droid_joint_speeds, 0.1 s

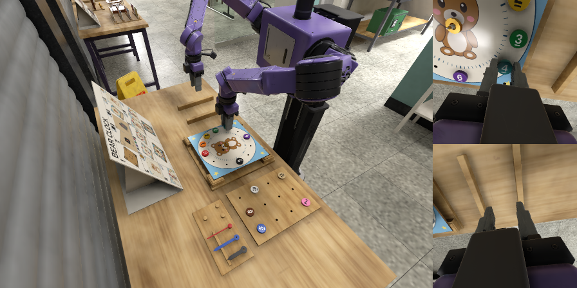R joints 130 28 48 109 99 74 -149, 459 -107 134, 0 0 -100, 17 -99 0, 40. L joints 115 39 56 124 -61 -77 108, 391 121 62, -1 0 -100, 17 -99 0, 26. Torso joints 729. Base. Camera 636 738 646, -21 -65 -73, -95 32 -2

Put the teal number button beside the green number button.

[0.00, 0.00, 0.00, 0.00, 0.00, 0.00, 0.00, 0.57, -0.05, 0.00, -0.04, 0.00, -0.10, 0.06, 0.00, 0.82, 0.000, 0.000, 0.000, 0.00]
